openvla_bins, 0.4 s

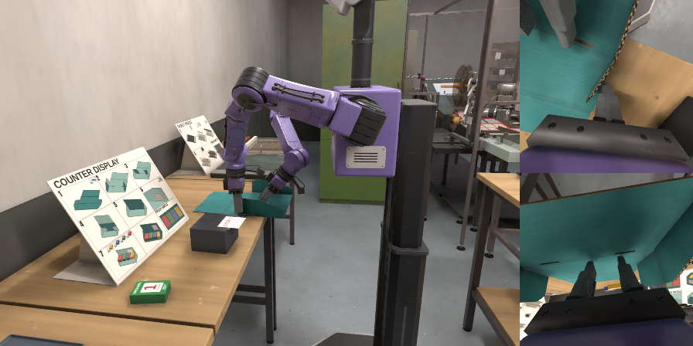R 9 104 1346, -61 73 31, -15 27 -95, 40. L -77 129 1264, 5 96 28, -4 28 -96, 0. Base. Camera 1374, -3 -96 -27

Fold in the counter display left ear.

131 126 133 128 128 128 110 128 129 128 129 77 110 0 128 128 128
